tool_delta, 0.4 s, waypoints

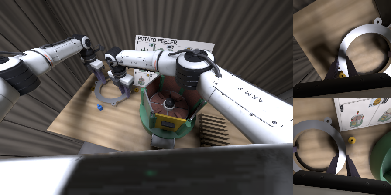R -129 495 359, 0 100 0, 85 0 -53, 28. L -306 495 475, 0 100 0, 85 0 -53, 28. Base. Head -3 56. Camera 524, 0 83 56, 100 0 0

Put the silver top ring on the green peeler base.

R502503497500500500472 L496502497500500500472 E500500
